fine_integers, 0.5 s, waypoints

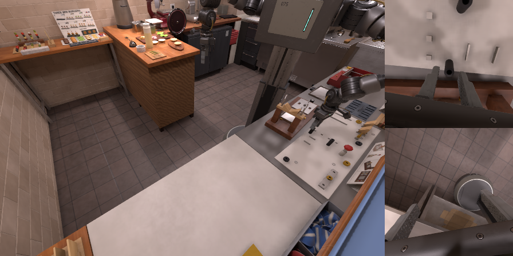R 430 -351 1186, 0 0 -100, -91 -42 0, 110. L 298 362 927, 0 0 -100, 92 -39 0, 34. Base. Camera 1270 210 1580, -56 -43 -71, -62 79 0
43048,-35052,118633,-26446,16954,-17,11000,29824,36207,92701,-26166,-17306,29,3444,0,0,0

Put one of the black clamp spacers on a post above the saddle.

43089,-35074,118615,-26446,16955,-14,11000,29891,36145,90611,-26132,-17333,41,3443,0,3,3
